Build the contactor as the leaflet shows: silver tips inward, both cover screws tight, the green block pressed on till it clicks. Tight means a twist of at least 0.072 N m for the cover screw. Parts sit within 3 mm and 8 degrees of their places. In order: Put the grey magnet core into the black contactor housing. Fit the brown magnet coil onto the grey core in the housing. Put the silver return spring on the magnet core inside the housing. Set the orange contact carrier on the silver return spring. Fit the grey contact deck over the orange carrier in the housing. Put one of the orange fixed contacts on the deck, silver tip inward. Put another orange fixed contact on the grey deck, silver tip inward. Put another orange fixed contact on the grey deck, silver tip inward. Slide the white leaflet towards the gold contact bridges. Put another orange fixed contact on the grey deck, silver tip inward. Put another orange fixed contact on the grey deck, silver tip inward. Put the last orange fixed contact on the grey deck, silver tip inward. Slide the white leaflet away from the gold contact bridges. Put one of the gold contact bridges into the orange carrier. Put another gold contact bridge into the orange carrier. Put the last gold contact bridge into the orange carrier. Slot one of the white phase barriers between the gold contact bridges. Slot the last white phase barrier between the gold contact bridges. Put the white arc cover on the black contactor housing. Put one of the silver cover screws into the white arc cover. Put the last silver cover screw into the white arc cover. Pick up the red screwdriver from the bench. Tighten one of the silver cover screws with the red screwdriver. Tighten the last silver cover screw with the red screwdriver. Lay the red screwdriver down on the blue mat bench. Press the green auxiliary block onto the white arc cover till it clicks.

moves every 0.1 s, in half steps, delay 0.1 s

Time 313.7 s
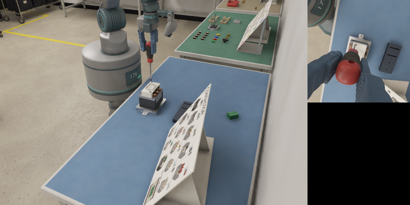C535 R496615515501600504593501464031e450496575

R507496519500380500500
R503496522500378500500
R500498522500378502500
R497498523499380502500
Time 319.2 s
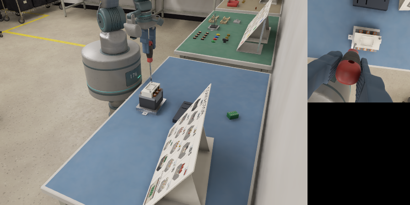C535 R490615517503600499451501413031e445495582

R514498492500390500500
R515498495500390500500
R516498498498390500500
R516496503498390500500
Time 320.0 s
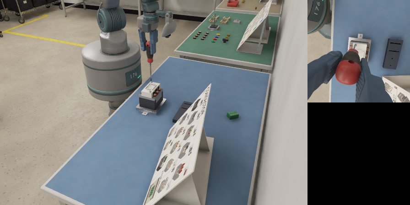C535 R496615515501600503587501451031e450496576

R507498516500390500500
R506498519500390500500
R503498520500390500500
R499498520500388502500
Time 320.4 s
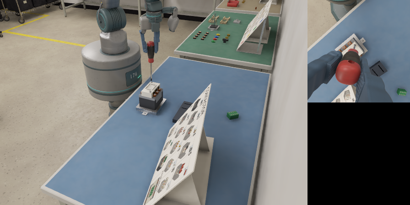C535 R498615518499600503596501526031e450496576

R497496518499396502500
R497496512500432500500
hold
R497498503501496501500
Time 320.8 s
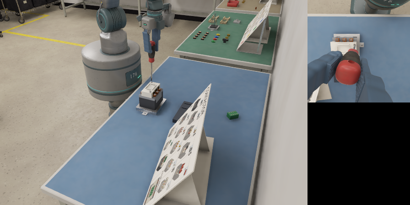C535 R498615521497600502565501576031e449495578

hold
hold
R500500500
R500502500
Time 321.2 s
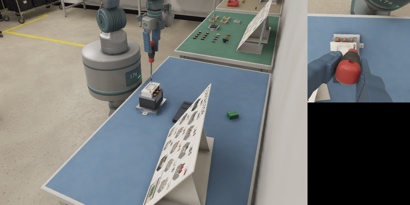C535 R498615521496600502565501576031e450495578

R500508500
R500510500499504498500
R499508496499530498500
R501502492500560500500
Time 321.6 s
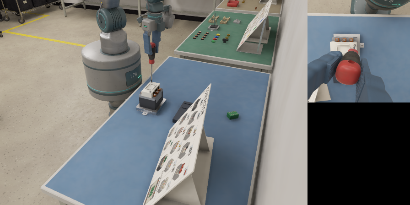C535 R498617521497600502567501574031e450496577

R500502489500578500500
R499502489500582500500
R494502490498582499500
R493502491500582500500
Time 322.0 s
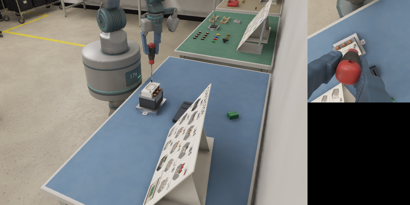C535 R498617518498600504595501530031e451496575

R490502489500582500500
R489502491500582500500
R488502493500582500500
R487502494500582502500
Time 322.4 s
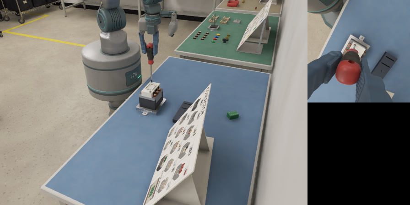C535 R497617516501600504597500474031e451496574

R486502496501584502500
R486502498501584502500
R484502502500582500500
R483502503501582501500
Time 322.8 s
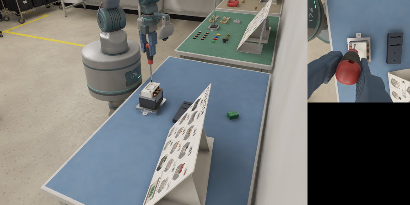C535 R495617514503600503567500426031e450496575

R484502505502582501500
R485502505502580501500
R504498501500478500500
hold
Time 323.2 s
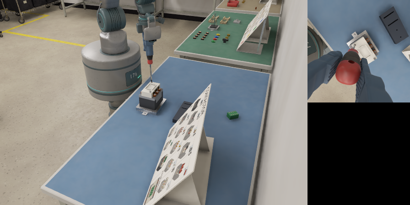C535 R492617514504600501522500402031e448495577

R506498500
hold
hold
hold
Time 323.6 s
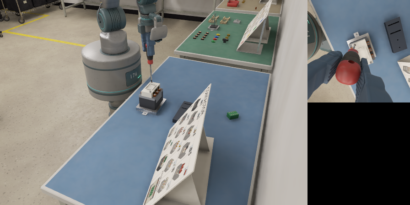C535 R494617514503600502546501411031e449496576

R499500502500502500500
R496502503500512500500
R495500502500524500500
R494500504498530499500
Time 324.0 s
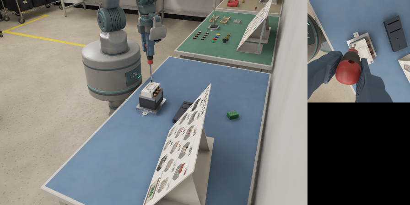C535 R493617514504600502541500409031e449496576

R494500504500530500500
R495500502500520500500
hold
hold
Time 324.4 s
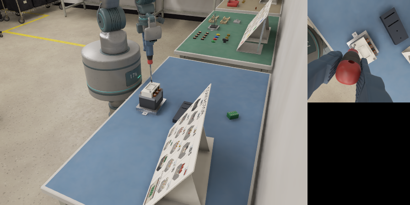C535 R493617514504600501526500403031e448496577

hold
R495500505498524499500
R492500506500546500500
R490500506500556500500
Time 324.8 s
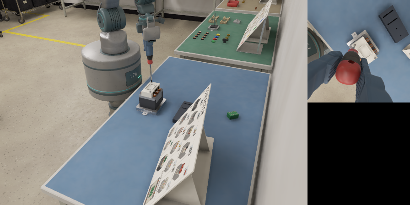C535 R492617514504600501521500402031e448495577

R491500507500554500500
R494500506500544500500
R502498500500484500500
hold
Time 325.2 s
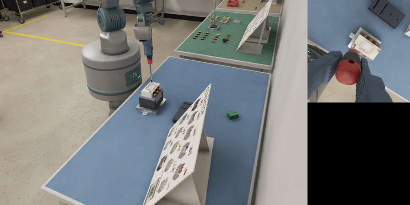C535 R491617515504600499486500401031e447495579

hold
hold
hold
hold
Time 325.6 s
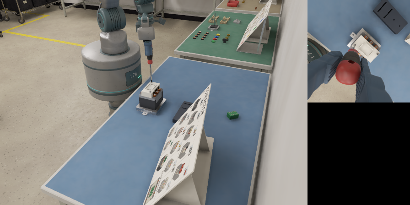C535 R492617515504600500501500400031e448495578

R498500502500502500500
R496500504500512500500
R494500504500524500500
R494500506500532500500
